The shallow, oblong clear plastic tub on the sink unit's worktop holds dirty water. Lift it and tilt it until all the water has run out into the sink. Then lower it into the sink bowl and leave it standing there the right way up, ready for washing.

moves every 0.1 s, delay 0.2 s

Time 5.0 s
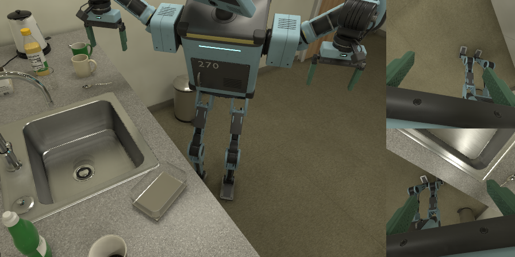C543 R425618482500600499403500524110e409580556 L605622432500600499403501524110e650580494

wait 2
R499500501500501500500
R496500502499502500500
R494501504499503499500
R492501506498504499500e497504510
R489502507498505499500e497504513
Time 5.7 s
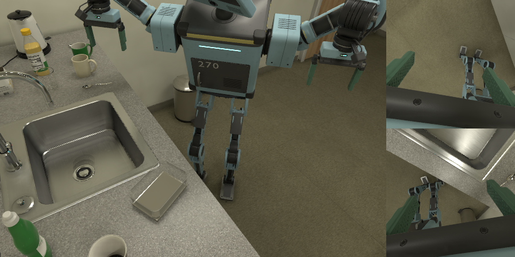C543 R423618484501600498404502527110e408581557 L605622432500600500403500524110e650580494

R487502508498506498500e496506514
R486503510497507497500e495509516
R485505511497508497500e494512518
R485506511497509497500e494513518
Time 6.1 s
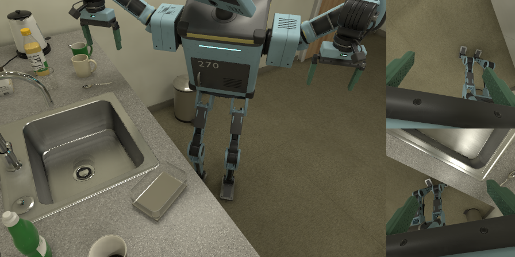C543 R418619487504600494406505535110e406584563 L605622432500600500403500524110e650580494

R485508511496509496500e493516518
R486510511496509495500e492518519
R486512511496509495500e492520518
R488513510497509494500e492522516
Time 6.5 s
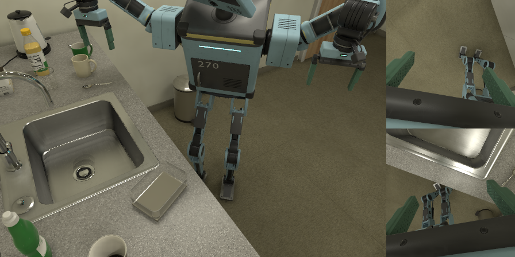C543 R412622492509599488412514546110e403591572 L605622432500600500403500524110e650580494

R490516508497508493500e491525514
R492518506496507493500e491527513
R495519503496507493500
R499520500497506492500
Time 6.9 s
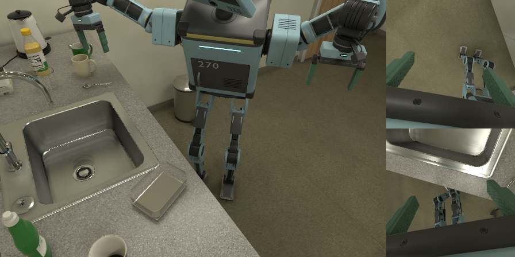C543 R408629495517597481420525555110e399602578 L605622432500600499403500524110e650580494

R502520497498505492500e491528502
R506520494498503492500e491529499
R510519491497502492500e491530495
R513518489498501493500e491530491
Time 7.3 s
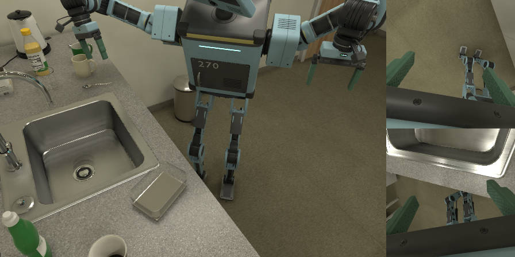C543 R409638494527593475428536560110e395615579 L605622432500600499403500524110e650580494

R516517486498500494500e492526487
R520515484499499494500e492524482
R523512483499498495500e493521480
R525510482499497496500
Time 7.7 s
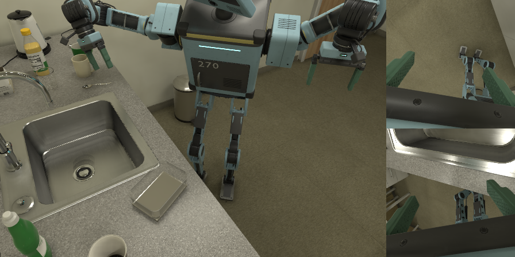C543 R416645488536589473433545559110e391626574 L605622432500600499403500524110e650580494

R526508482499496497500e494515477
R527506483499496498500e496509477 Le500496500
R527504484499496499500e497506476
R528503485499495500500e497504475
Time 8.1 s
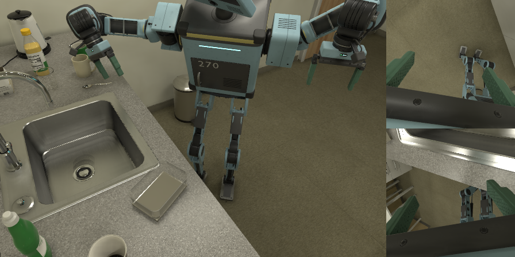C543 R427649480541587474432549554110e389633564 L605622432500600499403501524110e650579495

R527502487500495501500e498500476
R526500488500496501500e500496475
R524499490499496502500e501496477
R522500492499496503500e501495480
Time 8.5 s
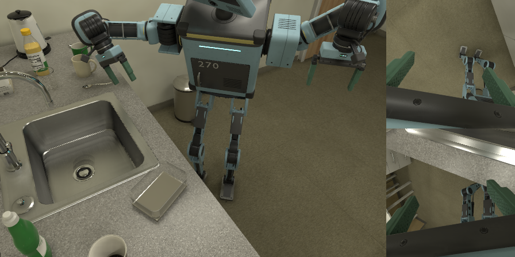C543 R439649474542588476428548550110e389633553 L605622432500600500403501524110e650580494

R520500493500496503500e502492480
R519499494500497503500e502491483
R517499495499497503500e503491484
R514500496500497503500e502492487
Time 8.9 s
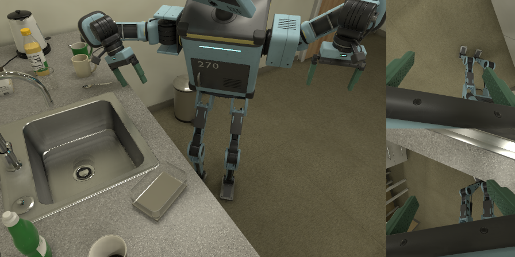C543 R448649471539590478423545545110e389630544 L605622432500600499403501524110e650580494

R511500497500498503500e502493489
R509499498500499503500e502493491
R507500499500499502500e502494493
R506499499499499502500e501495496
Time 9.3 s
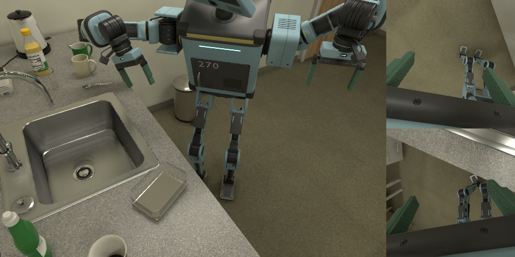C543 R454649470535591479419540542110e391627539 L605622432500600500403501524110e650580494

R504500499
hold
hold
hold
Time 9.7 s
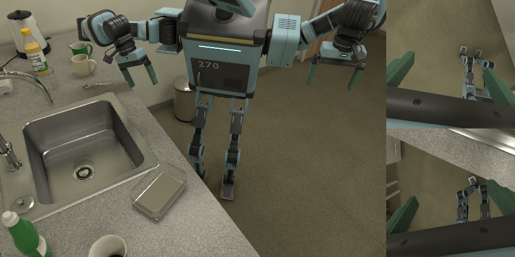C543 R455649469534592479418540542110e391626538 L605622432500600499403501524110e650580494

R501501493500500501500
R502503485499501503500
R504505473497503505500
R506506463495504506500
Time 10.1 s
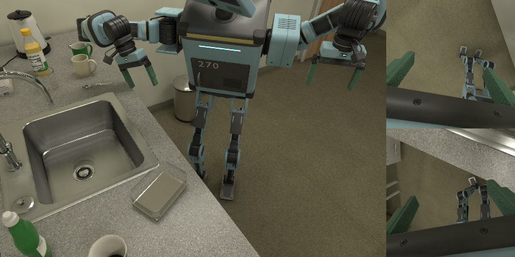C543 R455649466532592478418538542110e392625535 L605622432500600499403501524110e650580494

R508506456495504507500e514493463
R508505452495504508489e517492461
R508504450494504509500e520493460
R509505450494505509483e522495461
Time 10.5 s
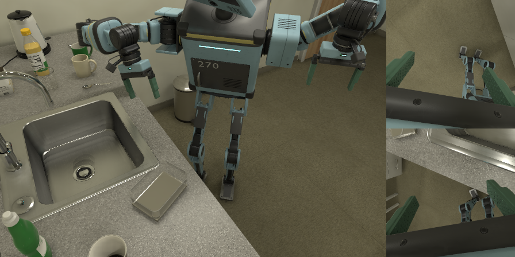C543 R459652446519593469416532545099e397623520 L605622432500600499403501524110e650580494

R509505450494505509500e524494463
R509503450493504508489e525492467
R508505451493504509500e527496467
R507509451494505509490e529498468
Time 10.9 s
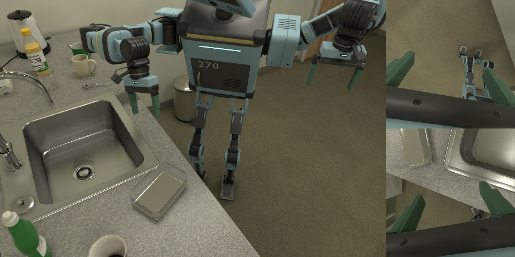C543 R463654427507592462416526547076e408620504 L605622432500600499403501524110e650579494

R506511451494505509500
R505512452493505509489
R503519459493505510500
R501519464493505509500
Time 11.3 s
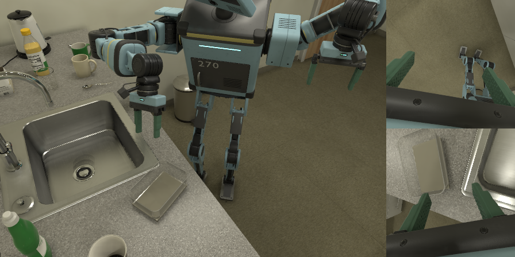C543 R465659406492589454416519551055e421620491 L605622432500600499403501524110e650579494

R500516474495504506500
R499511484497502504500
R498505493
R499502498499500501500
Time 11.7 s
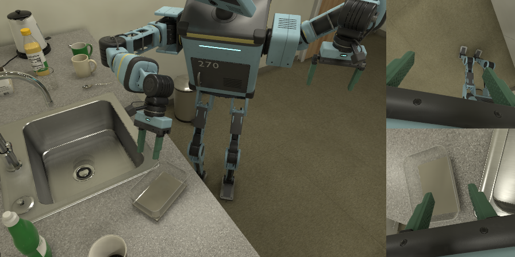C543 R466665395480584449418514555055e429623484 L605622432500600500403501524110e650579494

hold
hold
R499505498
R498512496
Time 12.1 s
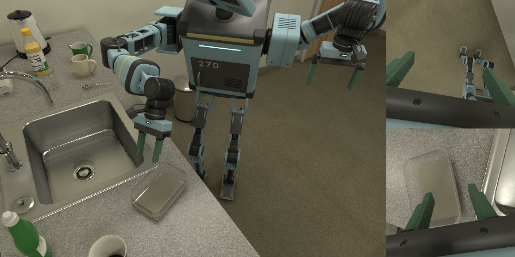C543 R466666394480583449417514555055e429623484 L605622432500600499403501524110e650579494

R497523493
R496530489
R496534487
R496533488
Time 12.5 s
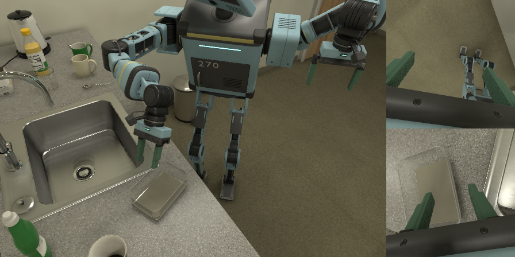C543 R464675391480583449418514555055e431628483 L605622432500600499403501524110e650579494

R496529490
R497523491
R498516494
R498510496
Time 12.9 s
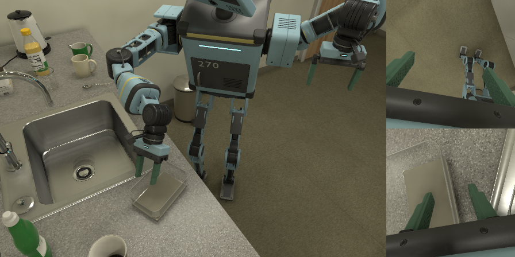C543 R463687386480583449417514555055e434635481 L605622432500600499403501524110e650579494

R499505498
hold
R500500500
hold
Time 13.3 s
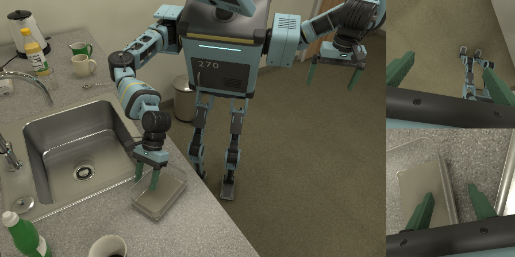C543 R462690385480583449417514555055e435636480 L605622432500600499403501524110e650579494

R500500500500499500460
R500500500500499500460
R500500500500500500460
R500500500500500500466
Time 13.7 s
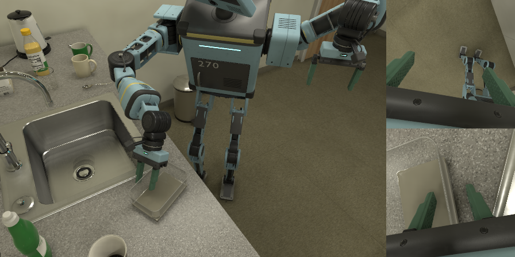C543 R462690385480583448417514554034e435636481 L605622432500600499403501524110e650579494

hold
hold
R500499500
R500494500
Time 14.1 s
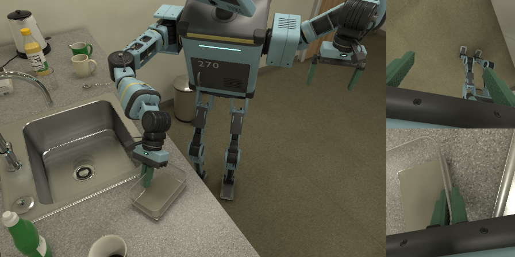C543 R462690385480583448417513554005e435636480 L605622432500600500403500524110e650579494

R500488500
R500478500
R500472500
R500474500
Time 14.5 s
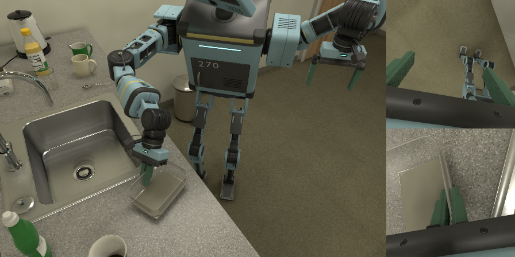C543 R462685385480583449417513554005e434634481 L605622432500600500403500524110e650579494

R500482500
R500491500
hold
hold
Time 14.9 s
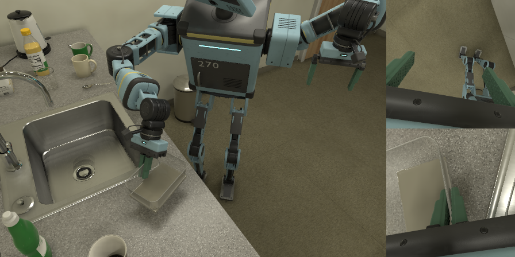C543 R462677385480583449417513554005e434630481 L605622432500600500403501524110e650579494

hold
R497499505499502499500
R492499512499504499500
R485499521500505500500
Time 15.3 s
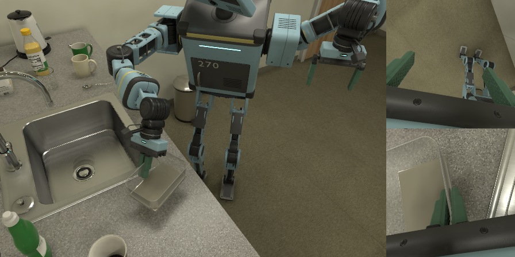C543 R462677386480583449418514555005e433630481 L605622432500600500403500524110e650579494

R480499528500507500500
R474498535500510500500
R470497541500512500500
R467497544500513499500
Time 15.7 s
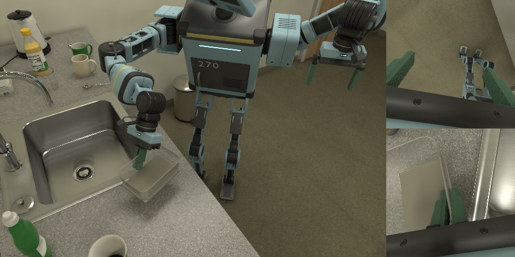C543 R453677397474583451424514563005e423629488 L605622432500600500403500524110e650579494

R466498545500513499500
R466499545501513500500
R466500544501514500500
R465500543500515500500
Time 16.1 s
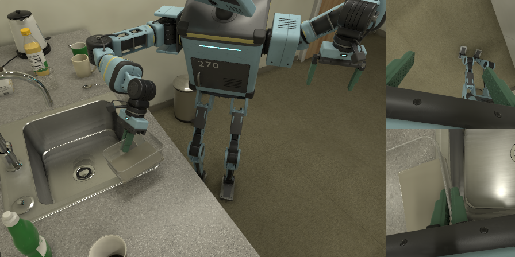C543 R439676416465583456437514577005e409628501 L605622432500600500403500524110e650579494

R465500542500515500500e478497533
R464500541500515500500
R464501540501515500500
R463506539503513500500
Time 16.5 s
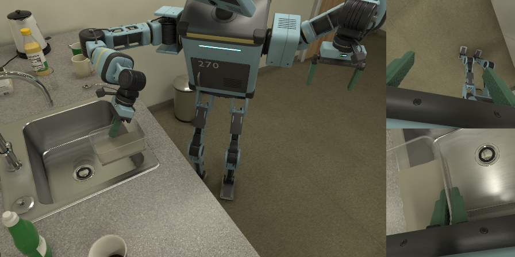C543 R423676434457583465456514588005e399628515 L605622432500600500403500524110e650580494

R465510535505509500500
R470511527509502501500
R477510518513495502500
R482508511514491502500
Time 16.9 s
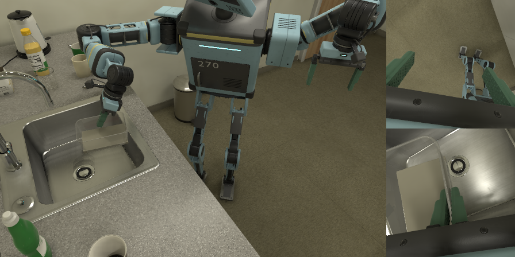C543 R408680449452585477467506594005e394630527 L605622432500600499403500524110e650580494

R484506506514489502500
R487504503513489503500
R488504502512490504500
R489505500511490504500
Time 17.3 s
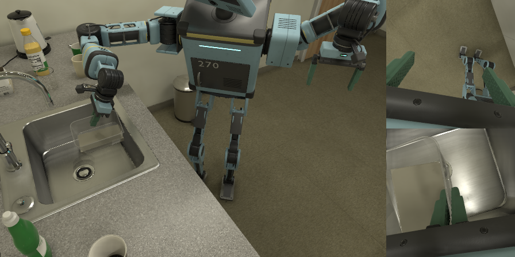C543 R401684453451587490452482586005e393630528 L605622432500600499403501524110e650579494

R490505499511490504500
R491505498511491504500
R491505497510491504500
R491505496510491505500e504498490
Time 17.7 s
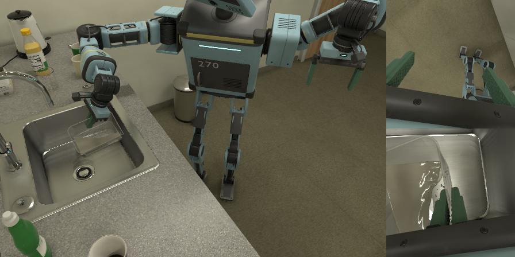C543 R397686452447585497443467575005e395630524 L605622432500600499403501524110e650579494

R491504496510491505500e505497488
R492503495510491505500e505497489
R493503494509491506500
R493503493509490506500
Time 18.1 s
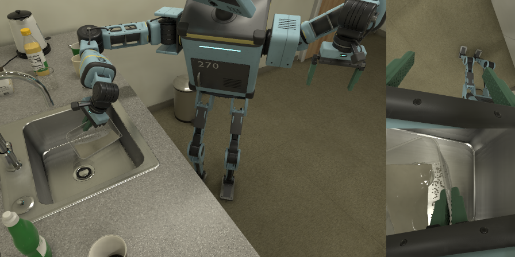C543 R393688450441581503437451561005e397629520 L605622432500600500403501524110e650580494

R494503493509490506500
R495501492509491507500
R496501492509491507500
R496499492508491507500
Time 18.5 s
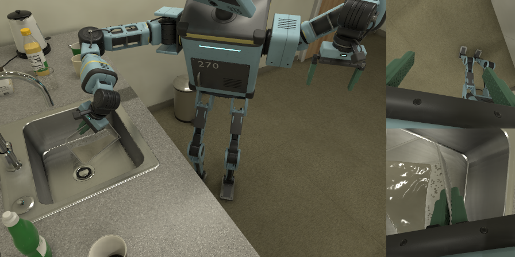C543 R390689447432573505435437543005e399629514 L605622432500600499403501524110e650580494

R497498492508491508500
R498497491508490508500
R499496491508490508500
R499493490508490509500
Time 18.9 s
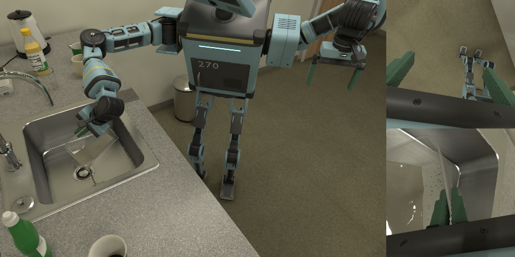C543 R388689444423564504439425525005e402629509 L605622432500600500403501524110e650580494

R500492490508490509500
R502491490507490510500
R503491490507490511500
R503491490507490511500 L500500500
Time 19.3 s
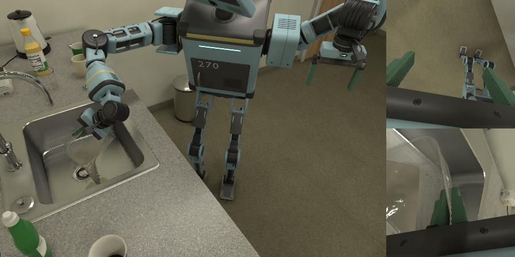C543 R388686439415552499448415507005e405628505 L605622432500600500403501524110e650580494

R504491489507489512500
R506492489507488513500
R508493490507488513500
R508494492506489513500
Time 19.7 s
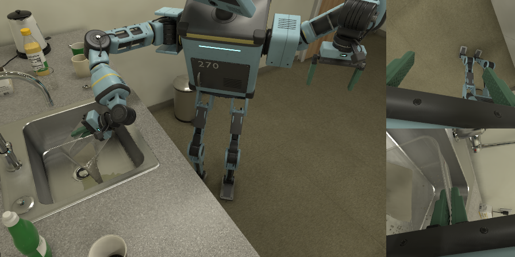C543 R390682435407536489465407491005e409626501 L605622432500600500403501524110e650580494

R508494492505489513500
R508495493504489513500
R509496494503490512500
R507498497503493509500
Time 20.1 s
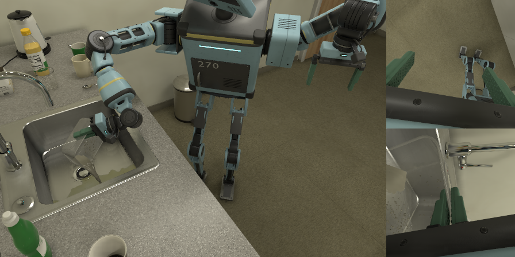C543 R394679431405519476486403479005e412625498 L605622432500600500403501524110e650580494

R505499498502495506500
hold
hold
hold
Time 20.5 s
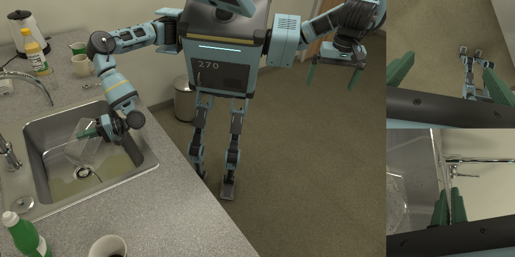C543 R396679430406510468498403476005e413625497 L605622432500600500403501524110e650580494

hold
hold
hold
hold
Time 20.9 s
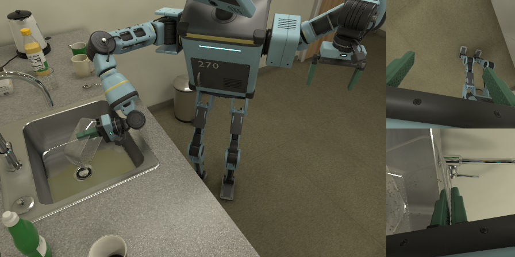C543 R396679430406510468498403476005e413625497 L605622432500600500403501524110e650580494

hold
hold
R497501501500501497500
R493501502499502494500
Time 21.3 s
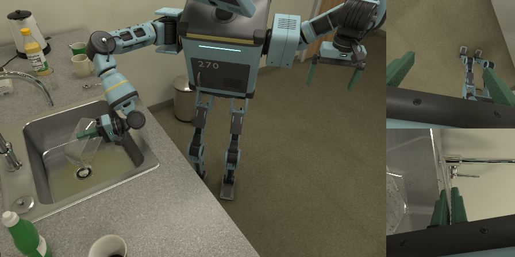C543 R396679430406510468498403476005e413625497 L605622432500600500403501524110e650580494

R489503503497503488500
R486506504495504483500
R483508505494505479500
R483511506493506477500
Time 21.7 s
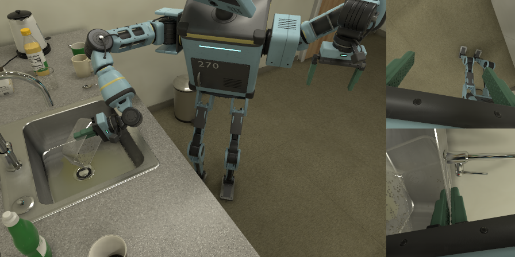C543 R392680431407525472480404480005e409624502 L605622432500600500403500524110e650580494

R484513507493507476500
R487516507492507477500
R489518506491506477500
R491519505491506477500
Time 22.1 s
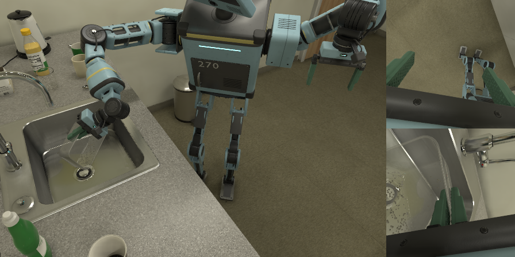C543 R385686434418553476447415493005e401625512 L605622432500600499403500524110e650580494

R494521505490506477500
R497523505490506477500
R499524504489507478500
R501525503489507478500
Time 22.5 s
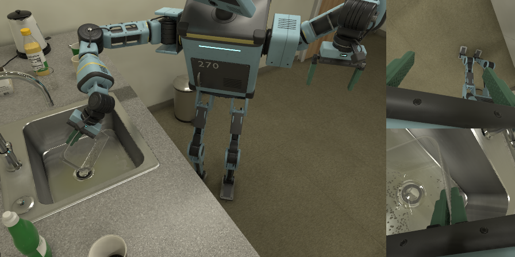C543 R382695436439574474422439510005e396629521 L605622432500600500403500524110e650580494

R504528502488506478500
R506529501487506478500
R509530500487507479500
R511530499487507480500
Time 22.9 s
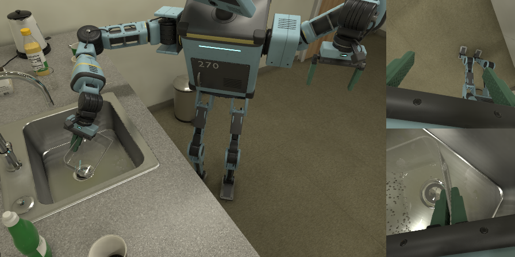C543 R384709437465586463407475528005e393634529 L605622432500600500403500524110e650580494

R513531497486506480500
R514532496487505482500
R513530495490504487500
R510527494494502492500e503510493
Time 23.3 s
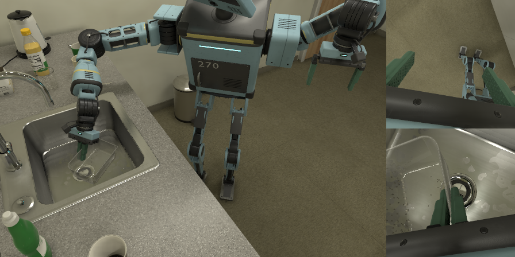C543 R389721436484585450407504538005e392641533 L605622432500600499403500524110e650580494

R506521496497501496500
R502516498
R500514501
R500512501
